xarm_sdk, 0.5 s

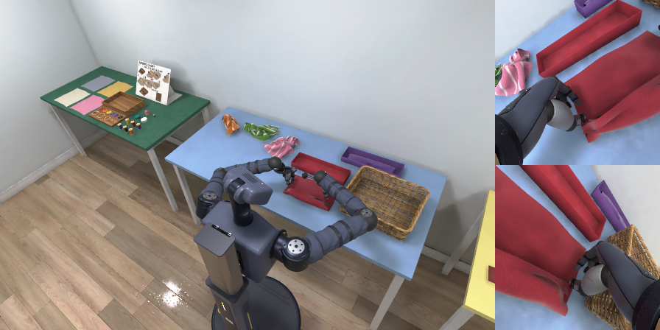R 592 -138 40, -12 -17 -98, 99 1 -12, 7, tips 15 31 124, 15 63 125, 6 44 74, -10 40 66, -22 39 60. L 573 88 38, -12 -17 -98, -99 -1 13, 7, tips 15 -31 124, 16 -63 125, 6 -44 74, -10 -41 66, -21 -39 60. Base. Camera -466 -513 1336, 55 48 -69, 58 -81 -10
right.set_servo_cartesian([591.9, -137.7, 40.2, -172.8, 9.9, 91.7])
right.set_gripper_position(64)
right.move_thumb(15.0, 31.0, 123.9)
right.move_index(15.3, 62.6, 125.0)
right.move_middle(6.2, 43.8, 74.3)
right.move_ring(-10.3, 40.4, 65.8)
right.move_little(-21.6, 39.0, 59.5)
left.set_servo_cartesian([573.5, 87.5, 37.6, 172.6, -9.8, -88.3])
left.set_gripper_position(64)
left.move_thumb(14.9, -31.0, 124.3)
left.move_index(15.6, -62.8, 125.3)
left.move_middle(6.4, -43.6, 74.2)
left.move_ring(-9.7, -40.6, 65.7)
left.move_little(-21.4, -39.3, 59.7)
base.move(0.0, 0.0, 0.0)

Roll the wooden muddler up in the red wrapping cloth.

right.set_servo_cartesian([614.0, -134.8, 57.8, -177.3, 9.7, 93.0])
right.set_gripper_position(71)
right.move_thumb(14.9, 30.8, 123.9)
right.move_index(14.8, 63.1, 125.0)
right.move_middle(6.1, 43.7, 74.8)
right.move_ring(-10.3, 40.3, 65.8)
right.move_little(-21.4, 39.1, 59.6)
left.set_servo_cartesian([600.2, 88.3, 56.1, 176.7, -9.9, -86.9])
left.set_gripper_position(63)
left.move_thumb(14.8, -31.1, 124.3)
left.move_index(15.3, -63.1, 125.3)
left.move_middle(6.4, -43.6, 74.4)
left.move_ring(-9.7, -40.6, 65.9)
left.move_little(-21.2, -39.3, 59.7)
